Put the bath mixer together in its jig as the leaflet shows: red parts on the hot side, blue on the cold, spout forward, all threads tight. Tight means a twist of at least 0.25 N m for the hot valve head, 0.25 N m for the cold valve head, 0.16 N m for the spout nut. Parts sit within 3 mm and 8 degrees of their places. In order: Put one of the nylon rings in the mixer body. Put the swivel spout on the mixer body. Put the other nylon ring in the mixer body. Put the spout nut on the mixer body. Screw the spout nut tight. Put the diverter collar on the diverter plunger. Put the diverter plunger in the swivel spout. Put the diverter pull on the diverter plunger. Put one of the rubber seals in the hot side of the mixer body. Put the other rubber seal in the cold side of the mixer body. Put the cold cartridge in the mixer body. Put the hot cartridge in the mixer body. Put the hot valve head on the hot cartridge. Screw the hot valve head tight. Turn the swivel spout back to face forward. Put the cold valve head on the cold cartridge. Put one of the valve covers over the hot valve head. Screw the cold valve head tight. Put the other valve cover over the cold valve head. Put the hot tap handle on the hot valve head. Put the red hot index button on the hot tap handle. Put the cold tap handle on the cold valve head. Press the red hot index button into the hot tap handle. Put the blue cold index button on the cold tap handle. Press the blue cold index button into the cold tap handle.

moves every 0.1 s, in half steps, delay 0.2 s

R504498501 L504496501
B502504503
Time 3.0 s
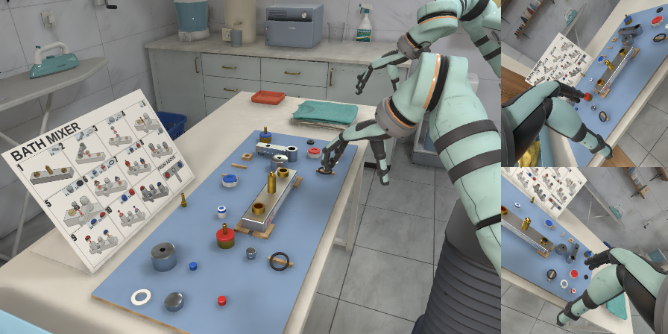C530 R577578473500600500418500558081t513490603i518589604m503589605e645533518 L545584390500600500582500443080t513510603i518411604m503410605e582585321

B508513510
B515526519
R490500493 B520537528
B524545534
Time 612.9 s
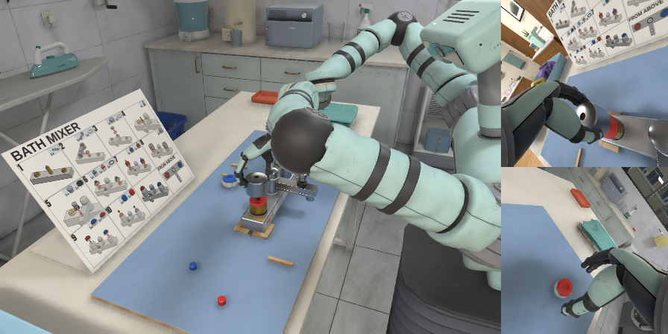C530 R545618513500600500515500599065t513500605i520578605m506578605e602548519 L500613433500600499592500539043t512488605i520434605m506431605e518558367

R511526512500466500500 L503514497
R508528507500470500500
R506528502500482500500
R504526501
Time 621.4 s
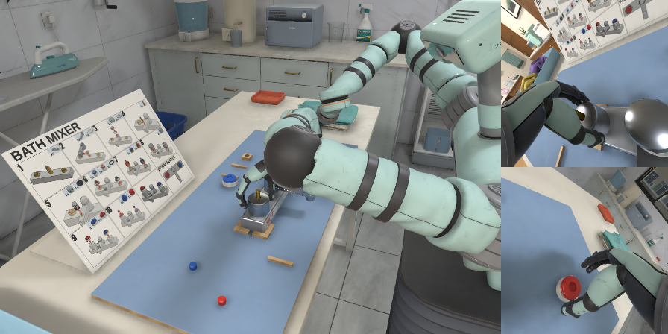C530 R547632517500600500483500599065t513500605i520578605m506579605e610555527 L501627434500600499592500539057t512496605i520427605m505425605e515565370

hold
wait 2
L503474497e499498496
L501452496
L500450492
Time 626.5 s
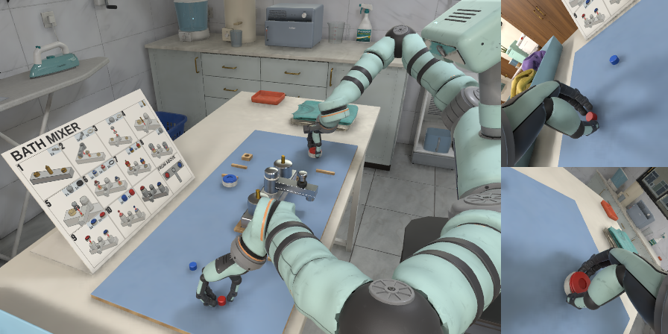C530 R547639517500600500483500599035t513514605i520561605m506562605e607558527 L483640372500600499599500512017t513475604i520445605m505445605e531577305

Lt500497500i500505500m500504500
Lt500501500i500505500m500504500
Lt500499500i500501500m500501500
Lt501494498i499501499m500501499
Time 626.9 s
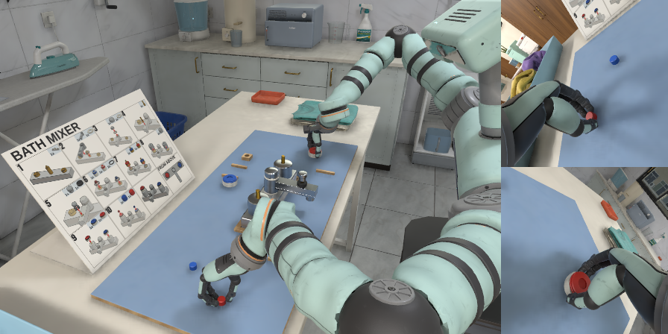C530 R547639517500600500483500599035t513514605i520561605m506562605e607558527 L483640372500600499599500512011t513473604i520450606m505449605e531577305

Lt501492498
Lt501492498i499502499m500503499
Lt500494499i500503499
Li500504499
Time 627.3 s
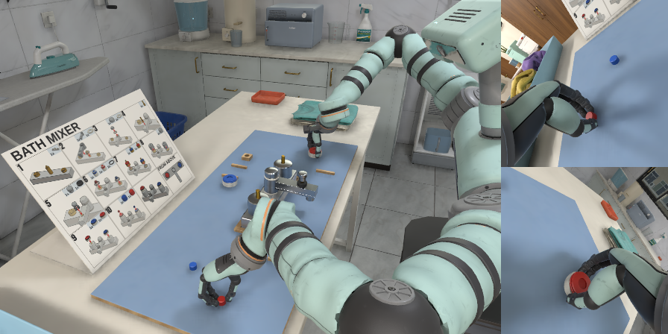C530 R547639517500600500483500599035t513514605i520561605m506562605e607558527 L483640372500600499599500512010t513472604i520449605m505449605e531577305

hold
hold
hold
hold
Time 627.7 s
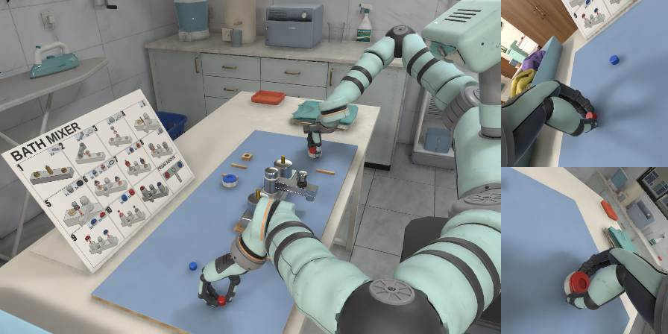C530 R547639517500600500483500599035t513514605i520561605m506562605e607558527 L483640372500600499599500512010t513472604i520450605m505450605e531577305

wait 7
L501498502
hold
hold
hold
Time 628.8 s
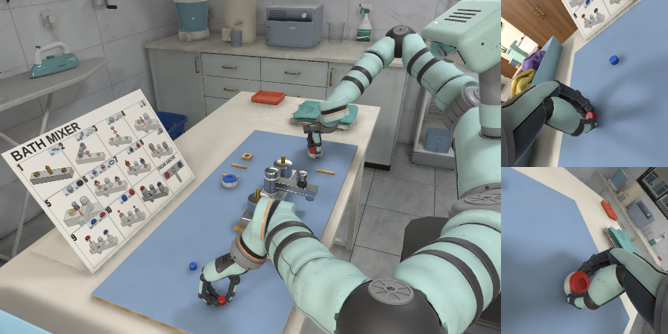C530 R547639517500600500483500599035t513514605i520561605m506562605e607558527 L483640372500600499599500512010t513472604i520451605m505450605e531577305

R502482501 L502488501
R502464501 L502480501
R501454496 L502472501
R499452489500498500500 L501468502
R493446481500490500500 L501460504
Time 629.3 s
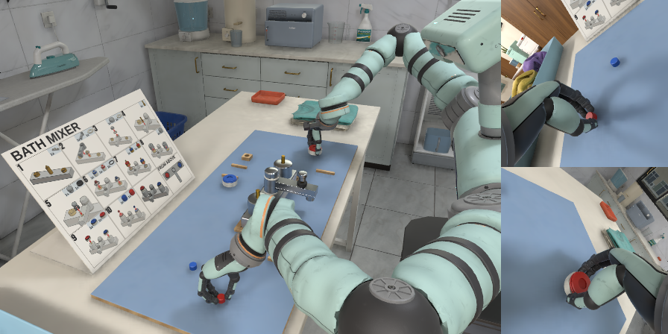C530 R547636517500600500483500599035t513514605i520561605m506562605e608556527 L483638372500600499599500512010t513472604i520451605m505450605e531576305

R489442474500482500500 L500452506
R482440468500478500500 L502446509
R480440461500476500500 L501440511
R478444456500476500500 L502440513500496500500
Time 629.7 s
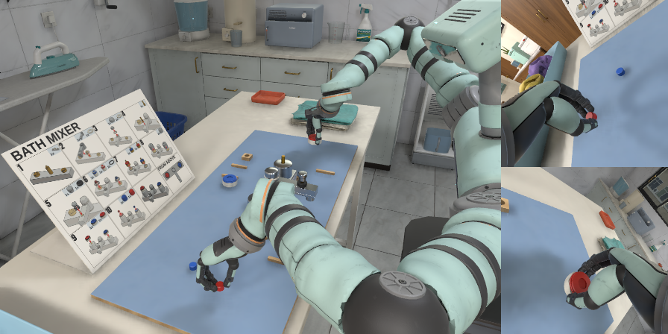C530 R545623512500600500474500597035t513514605i520561605m506562605e611550525 L483629373500600499599500512010t513472604i520451605m505450605e532573306

R476450455500478500500 L503442518500494500500
R474464453499474502500 L501444519500492500500
R472476448499468502500 L501444519500492500500
R470486445500466500500 L503446520500494500500
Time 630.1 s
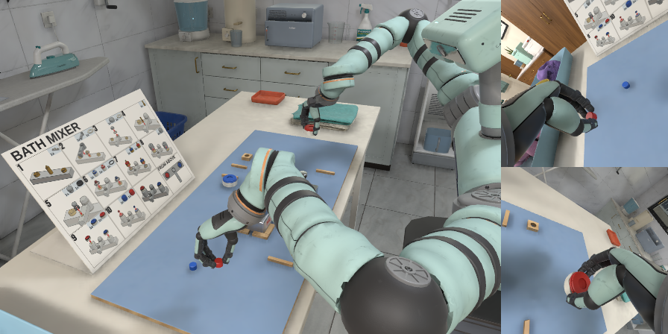C530 R540613504500600500459500591035t513514605i520561605m506562605e610546522 L483618376500600499599500514009t513472604i520451605m505450605e531571308

R468490445500466500500 L503446518499494502500
R467490442498466501500 L503446518499492502500
R465490442498466501500t500517497i500492499m499492498 L503444520500492500500
R467492442500466500500 L505446520500492500500
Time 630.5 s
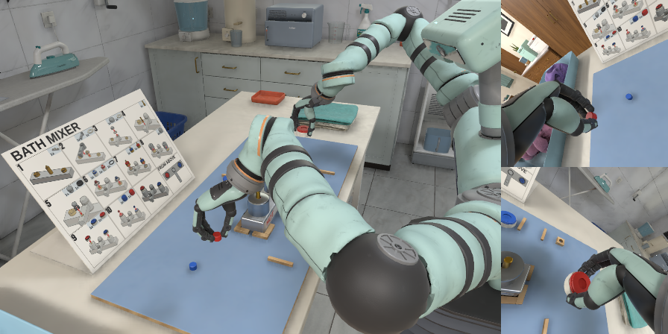C530 R532609490500600501435500576035t513514605i520561605m506562605e603544517 L483605381500600499598500520009t513472604i520451605m505450605e528566314

R469492443499466502500 L506452516500494500500
R469490443499466502500 L503468509
R469490443498466501500 L503486503
R468492440498466501500
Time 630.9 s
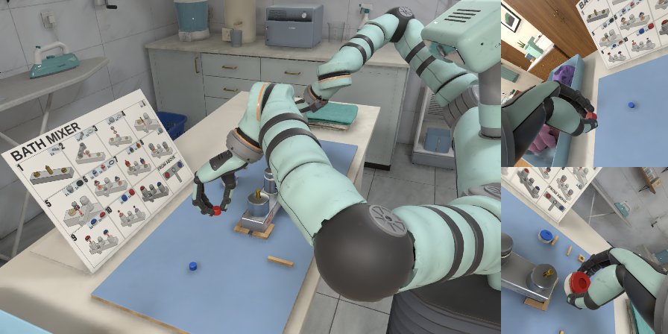C530 R524608477500600501418500557035t512514605i521561605m505562605e596544513 L483594385500600500597500525009t513472604i520451605m505450605e526562318

R466492440499466502500
R465492442500466500500
R464492444498466499500
R467494442498466501500
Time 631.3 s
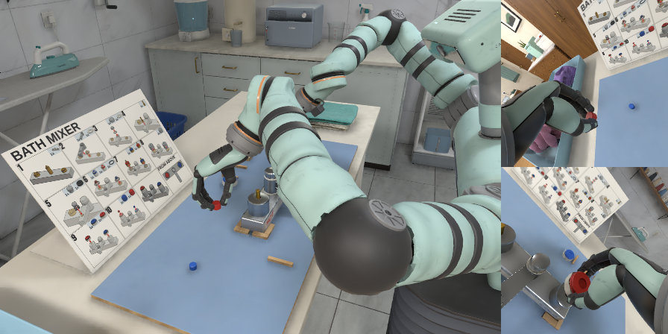C530 R517606465500600501407500536035t512514605i521561606m505562605e590545510 L483594385500600500597500525009t513472604i520451605m505450605e526562318

R468496438499466502500
R468500430499470502500
R467506428498472501500
R468510430498472501500
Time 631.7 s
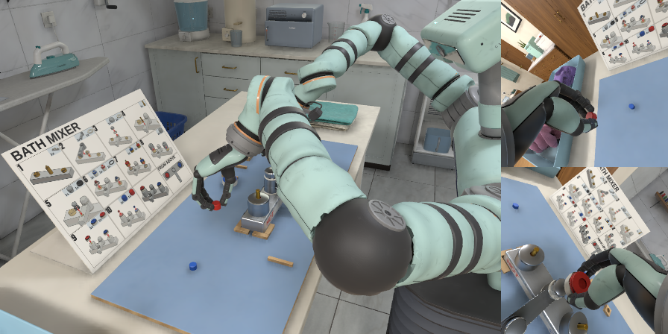C530 R509605450501600501400500508035t512514605i521561606m505562605e580548501 L483594385500600500597500525009t513472604i520451605m505450605e526562318

R474512440499476502500
R481514457499486502500
R487520473 Lt501494498i499502500m500504498
R494524486
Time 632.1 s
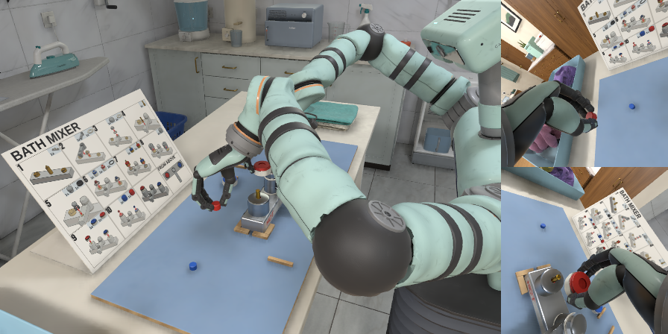C530 R502608436500600501400501490035t512514605i521561606m505562605e574552495 L483594384500600500597500525009t513472604i520451605m505450605e526562318

R498524493
R501514496t502517496
hold
L504496501
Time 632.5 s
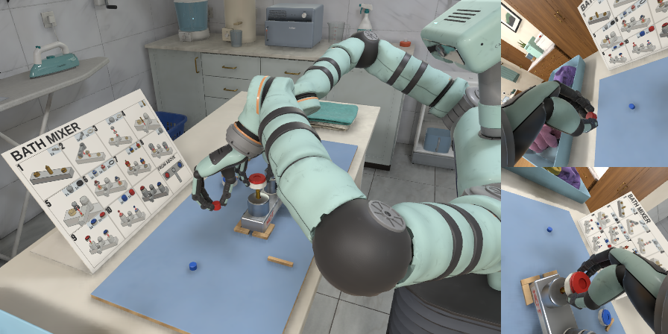C530 R500613432500600500401500488035t512514605i521561606m505562605e570555492 L483594385500600500597500525009t513472604i520450606m505450605e526562318

hold
hold
hold
R505500504
R506504502
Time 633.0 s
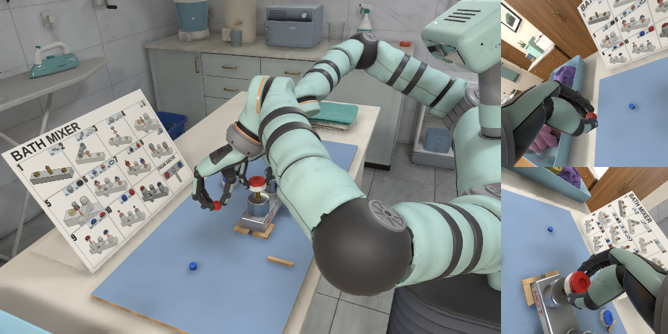C530 R500614431500600500401500489034t513515604i521561606m505562605e570555491 L483594385500600500597500525009t513472604i520450606m505450605e526562318

hold
R504498501500498500500
hold
hold
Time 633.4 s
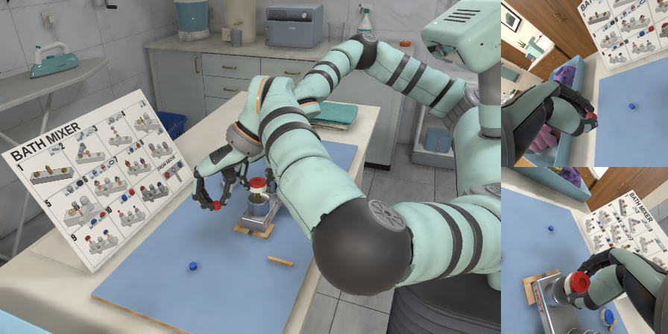C530 R500615432500600500401500488034t513515604i521561606m505562605e570556492 L483594385500600500597500525009t513472604i520450606m505450605e526562318

hold
hold
R504498499
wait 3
R502498501
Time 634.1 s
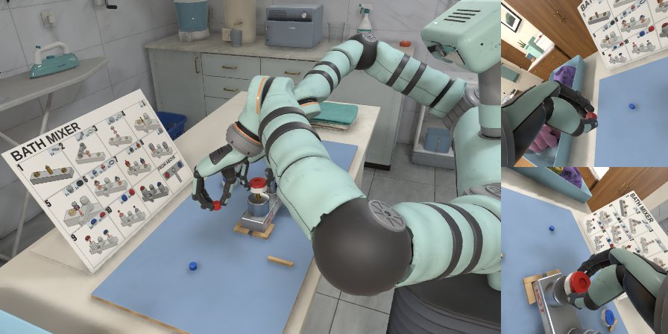C530 R500615431500600500401500488034t513515604i521561606m505562605e570556492 L483594385500600500597500525009t513472604i520450606m505450605e526562318

R502500501
R504502501
R504502501
Lt499494499m500503499
hold
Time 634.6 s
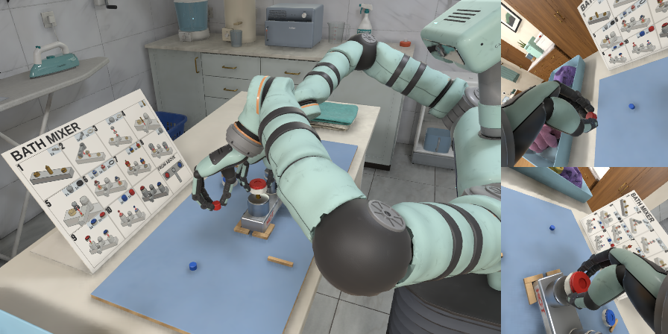C530 R500616431500600500401500488034t513515604i521561606m505562605e570556492 L483594385500600500597500525009t513472604i520450606m505450605e526562318

hold
hold
hold
hold
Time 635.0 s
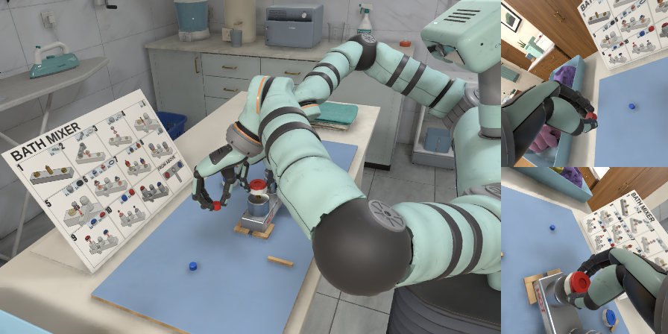C530 R500616431500600500401500488034t513515604i521561606m505562605e570556492 L483594385500600500597500525010t512472605i520450606m506450605e526562318

hold
R504496501
hold
Rt502516497i498491498
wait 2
R504498501
R504500501
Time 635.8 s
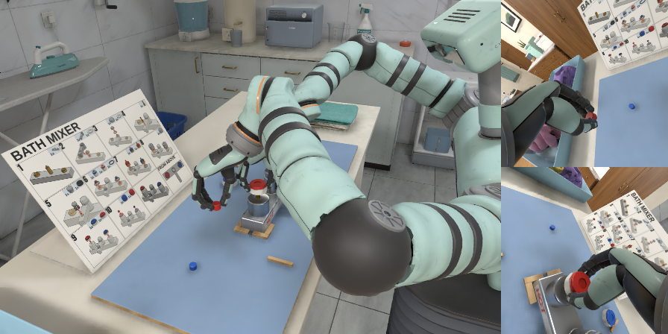C530 R500616431500600500401500488034t514515604i520562606m505562605e570556492 L483594385500600500597500525010t512472605i520450606m506450605e526562318

R504502501
hold
hold
R504498501
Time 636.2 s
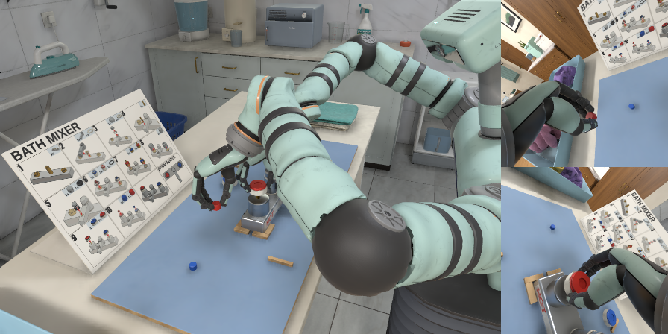C530 R500617431500600500401500488034t514515604i519562606m505562605e570557492 L483594385500600500597500525010t512472605i520450606m506450605e526562318

Rt500516497
hold
Rt500519496i499489497m500491497
R504498501t501526493i499486496m500488496
R503500503t501527493m500487496
R505500504
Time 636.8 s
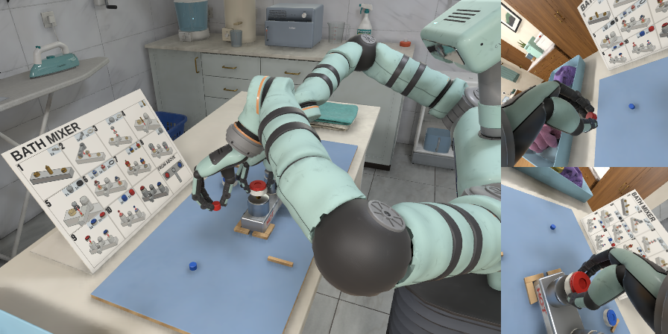C530 R500617431500600500401500488034t513515604i519561605m505562605e569557492 L483594385500600500597500525010t512472605i520450606m506450605e526562318

hold
Lt501494498i500502499
hold
R504500501
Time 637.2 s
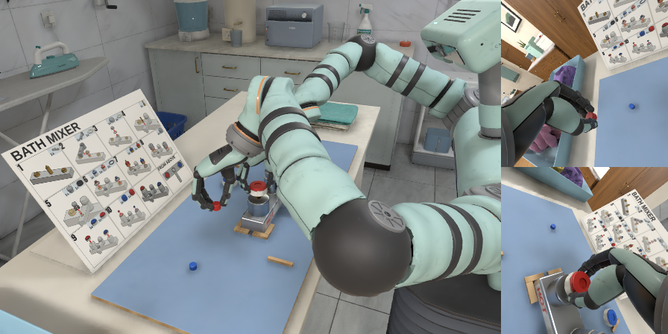C530 R501617431500600500401500488034t513515604i520561605m505562605e569557492 L483594384500600500597500525009t512472605i520450606m506450605e526562318

hold
hold
hold
R504500501
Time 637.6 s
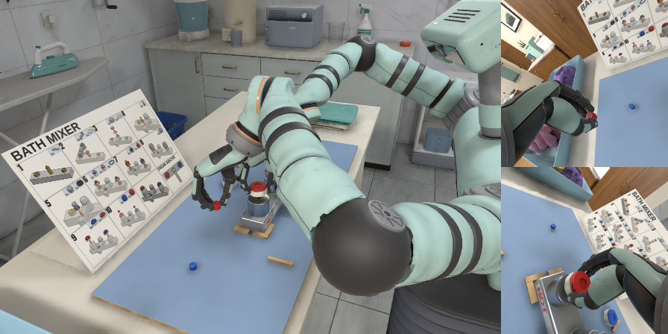C530 R501618431500600500401500488034t513515604i520561605m505562605e569557492 L483594385500600500597500525009t513472604i520450605m506450605e526562318

R506502502
hold
R503500503
hold
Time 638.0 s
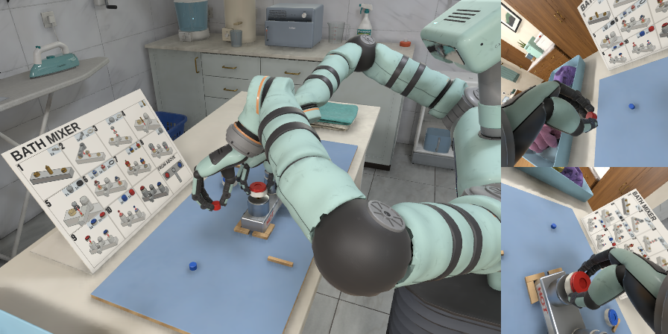C530 R501618431500600500401500488034t513516604i520562605m505562605e569557492 L483594385500600500597500525009t513472604i520450605m506450605e526562318

hold
hold
R504500501
hold
R504500501
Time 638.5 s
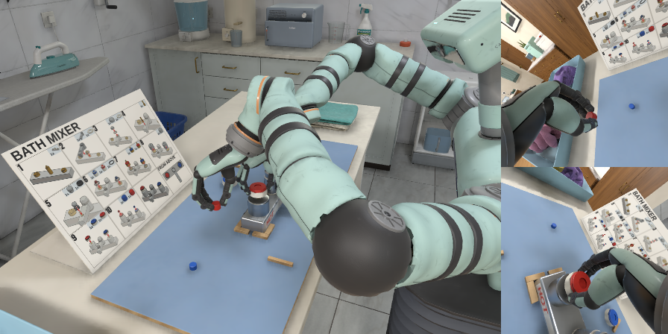C530 R501618431500600500401500488034t513515604i520561605m505562605e569557492 L483594385500600500597500525009t513472604i520450605m506450605e526562318

R504500501
hold
hold
R504500501
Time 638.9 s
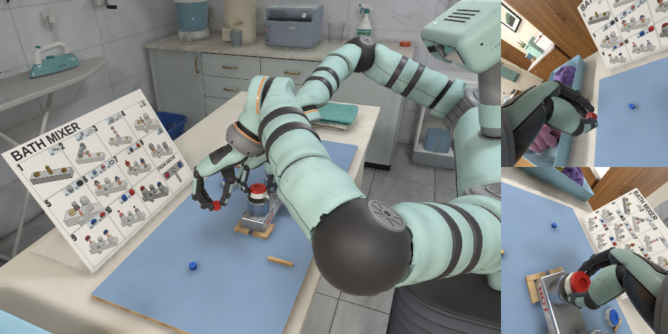C530 R501619431500600500401500488034t513515604i520561605m505562605e569558492 L483594385500600500597500525009t513472604i520450605m506450605e526562318

hold
R504502501
hold
R504502501
hold
hold
R505502504
R505504504
R505506504
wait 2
R503504503
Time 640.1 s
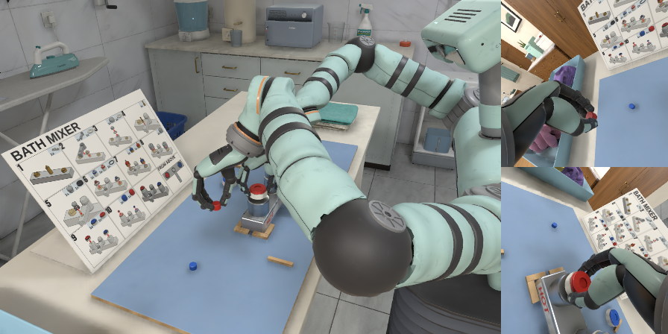C530 R501619431500600500401500488034t512516604i520562605m505562605e569558492 L483594384500600500597500525009t513472604i520450605m506450605e526562318

R503502503
R505498504
R505496504
R503494503
hold
R505492504
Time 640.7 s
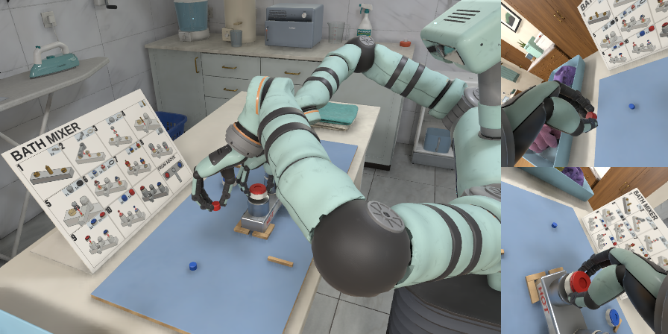C530 R501619431500600500401500488034t513516605i520562605m505562605e569558492 L483594384500600500597500525009t513472604i520450605m506450605e526562318

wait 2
R504496501
Rt502520495i499489497m500489496
R504496501t501507499i500496499m500496499
Rt500499500i500501500m500501500
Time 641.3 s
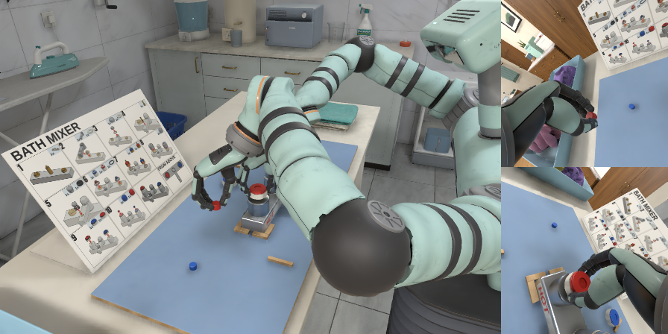C530 R501619431500600500401500488034t513516605i520562605m505563606e569558492 L483594385500600500597500525009t513472604i520450605m506450605e526562318

Rt500499500i500501500
Rt500498500i500502500m500501500
Rt500498500i500502500m500502500
Rt500494500i500505500m500505500
Rt500491499i500509500m500510499
Rt500493500m500507500
Rm500504500
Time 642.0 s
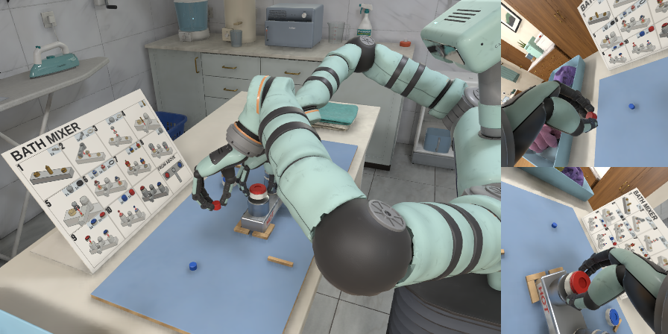C530 R501619431500600500401500488045t513510605i521568605m505568606e569558492 L483594385500600500597500525009t513472604i520450605m506450605e526562318

hold
hold
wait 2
R504482501
R504468501
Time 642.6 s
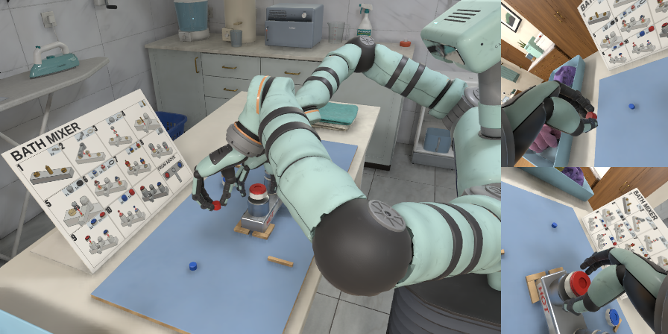C530 R501619431500600500401500488057t513504605i521574605m505574606e569558492 L483594385500600500597500525009t513472604i520450605m506450605e526562318

R499466504
R493470510
R487476521500506500500
R482482532499512502500
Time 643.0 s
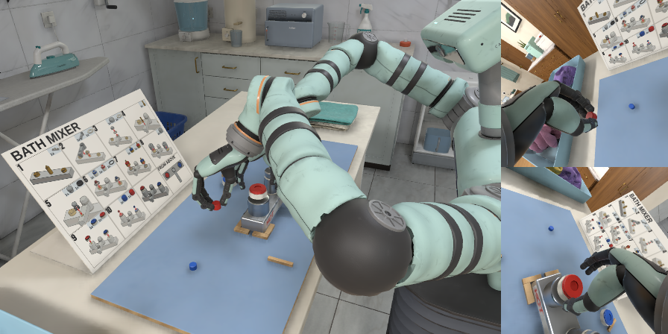C530 R500613432500600500401500488057t513504605i521574605m505574605e570555492 L483594385500600500597500525009t513472604i520450605m506450605e526562318

R477488543499514502500
R473492550500514500500
R473498557500516500500
R475506564500520500500t500499500i499501500m500501500 L505496504
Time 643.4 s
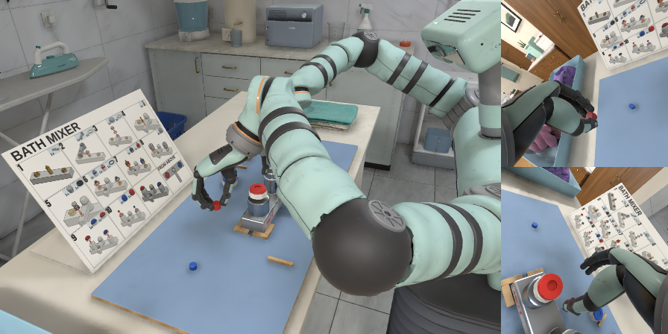C530 R494610441500600500400500498057t513504605i521574605m505574605e571555494 L483594385500600500597500525009t513472604i520450605m506450605e526562318

R480512569500522500500 L509498517500498500500
R482512570501522502500t500498500i500502500m500502500 L513502533
R479514571501522502500t500499500 L515504540500498500500
R477514570500522500500t500499500i500502500m500502500 L518504539500496500500
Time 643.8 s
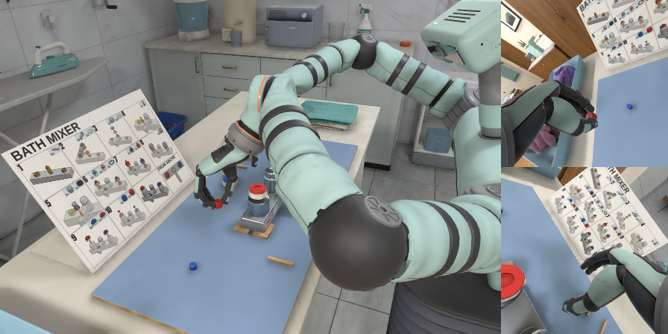C530 R488613456500600500401500514059t513503605i520575605m505575605e572558497 L484594388500600500597500526009t513472604i520450605m506450605e525561321

R479518565500522500500t500499500 L516504538t500495499m499504498
R482526559502520501500 L514504537500498500500
R486532548502518501500 L516504538
R492538535499514502500 L515504536500498500500
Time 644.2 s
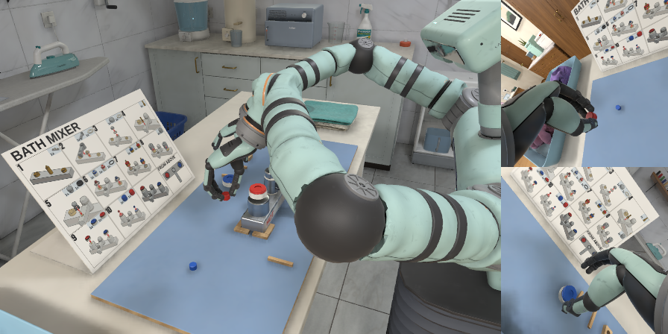C530 R483618470500600500404500530062t513502605i520577605m506577605e571562499 L487596397500600500596500528009t513472605i520450605m505450605e522559329

R498540522499508502500 L510502522
R500538513
R501532502 L504496501
R502526501
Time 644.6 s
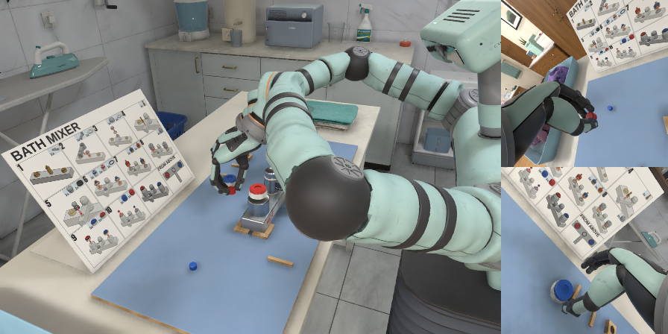C530 R481628476500600500407500536062t513502605i520577605m506577605e570567500 L489597402500600499596500529009t513472605i520450605m505450605e520558333

R502514501
hold
hold
hold
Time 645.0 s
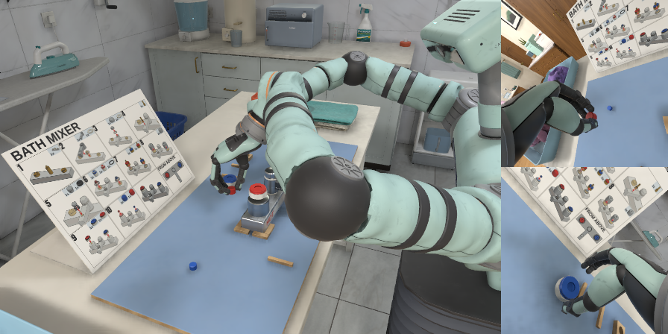C530 R481632476500600500407500536062t513502605i520577605m506577605e569569500 L488597402500600500596500529009t513472605i520450605m505450605e520558333

R504512499t500501500i500499500m500499500
R504528499t500506500i500496500m500497499
R504532499t500504500m500496500
R502528499t500505500i500496500m500497500
R504516499t500500499i500499500
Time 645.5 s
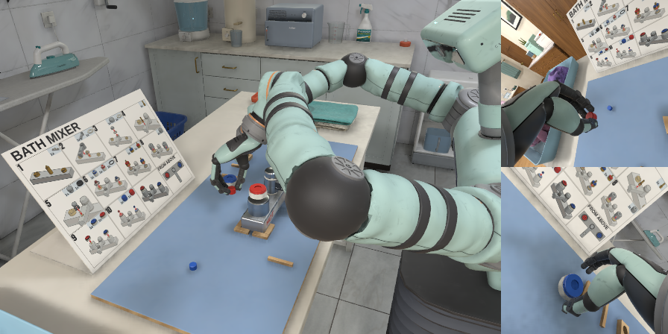C530 R481635476500600500407500536059t513504605i520575605m506576605e568571500 L489597402500600500596500529009t513472605i520450605m505450605e520558333

Rt500499500
hold
R502496501t500503500i500497500m500497500
Rt500505500i500495500m500495500
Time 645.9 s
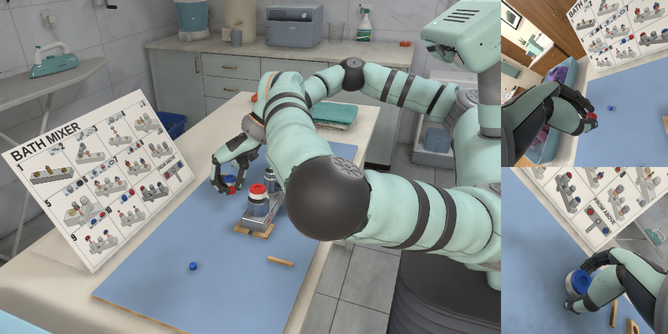C530 R481639476500600500407500536054t513506604i520572605m505573605e568573500 L489597402500600500596500529009t513472605i520450605m505450605e520558333

Ri500495500m500495500
Rt500505500i500495500m500495500
Rt500504500i500495500m500495500
Rt500504500i500495500m500495500
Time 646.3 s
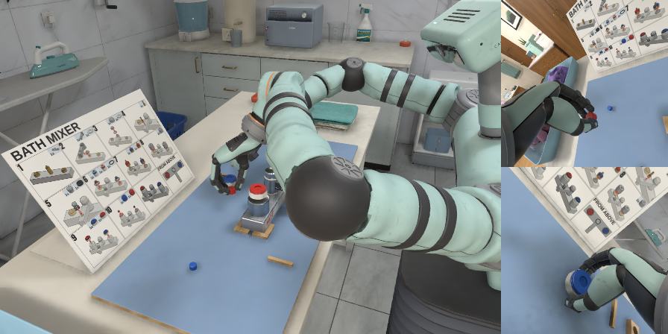C530 R481639476500600500407500536045t513510604i520568605m505568605e568573500 L488597402500600500596500529009t513472605i520450605m505450605e520558333

Rt500504500i500495500m500495500
Rt500499500i500495500m500499500
Rt500504500i500499500m500499500
Rt500511498i500497499m500496498
Rt501516497i499495499m500494498
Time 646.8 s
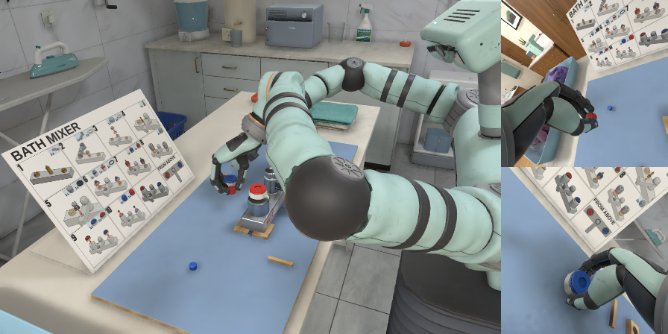C530 R481639476500600500407500536038t513512605i520562605m505563606e568573500 L488597402500600500596500529009t513472605i520450605m505450605e520558333

Rm500494498
Rt501514498i499492499m500492499
Rm500492498
Ri499491498
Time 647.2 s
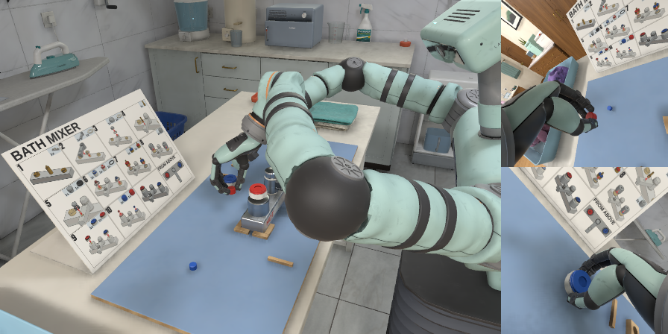C530 R481639476500600500407500536035t513515604i520563605m505563605e568573500 L488597402500600500596500529009t513472605i520450605m505450605e520558333

Rt501515497m500492498 Lt499494498m501503499
Rt501516497
hold
Rt502517497
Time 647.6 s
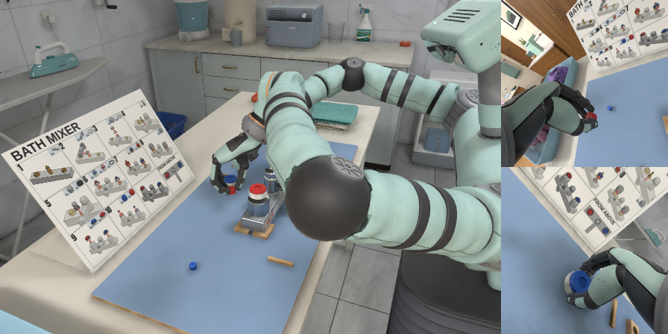C530 R481639476500600500407500536034t513515605i520562605m505562605e568573500 L489597402500600500596500529009t513472605i520450605m505450605e520558333

hold
hold
R504478501
R504462501
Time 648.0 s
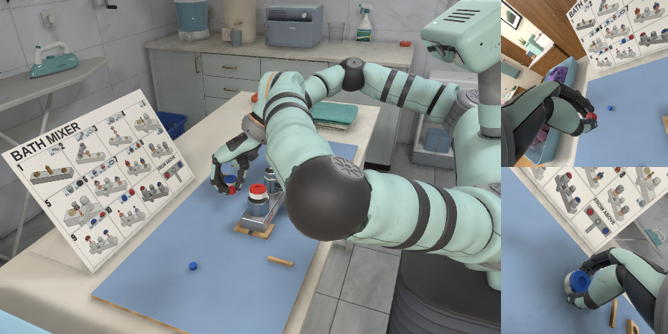C530 R481639476500600500407500536034t513515605i520562605m505562605e568573500 L489597402500600500596500529009t512472604i520450605m506450605e520558333

R508456500
R515456500
R521452500500494500500
R528448498500486500500
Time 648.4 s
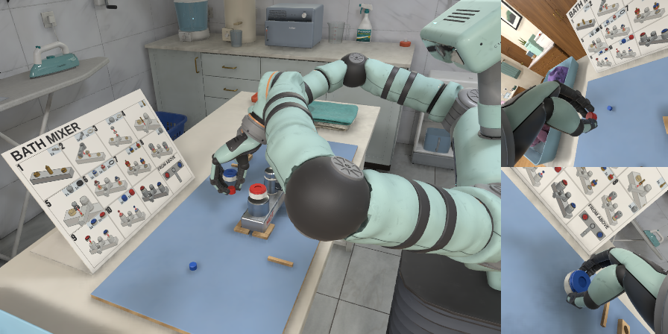C530 R482632476500600500407500536034t513515605i520562605m505562605e570568501 L489597402500600500596500529009t512472604i520450605m506450605e520558333

R536446498500484500500
R540444499501486498500
R544448500501486498500 Lt501494498m499504498
R546454499500484500500
